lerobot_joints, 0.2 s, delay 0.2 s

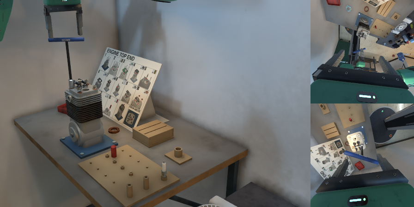R joints 81 29 -83 132 86 -97 33, 373 -64 413, -1 0 -100, -94 35 1, 90. L joints 112 -3 -119 50 -27 103 -135, 603 -60 558, -55 -7 -83, -1 -100 9, 110. Torso joints 820. Base. Camera -347 -987 610, 74 56 -38, 60 -80 -1
{"right_j1.pos": 81.4, "right_j2.pos": 29.1, "right_j3.pos": -83.4, "right_j4.pos": 131.9, "right_j5.pos": 86.0, "right_j6.pos": -96.6, "right_j7.pos": 32.5, "right_grip.pos": 82, "left_j1.pos": 111.7, "left_j2.pos": -3.5, "left_j3.pos": -118.9, "left_j4.pos": 50.4, "left_j5.pos": -27.1, "left_j6.pos": 102.9, "left_j7.pos": -134.9, "left_grip.pos": 100, "t1.pos": 820.0, "forward.pos": 0.0, "left.pos": 0.0, "turn_left.pos": 0.0}

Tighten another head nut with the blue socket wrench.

{"right_j1.pos": 79.2, "right_j2.pos": 29.3, "right_j3.pos": -85.7, "right_j4.pos": 131.5, "right_j5.pos": 82.4, "right_j6.pos": -95.3, "right_j7.pos": 25.9, "right_grip.pos": 82, "left_j1.pos": 111.7, "left_j2.pos": -3.5, "left_j3.pos": -118.9, "left_j4.pos": 50.5, "left_j5.pos": -27.1, "left_j6.pos": 102.9, "left_j7.pos": -134.9, "left_grip.pos": 100, "t1.pos": 820.1, "forward.pos": 0.1, "left.pos": 0.1, "turn_left.pos": 0.0}
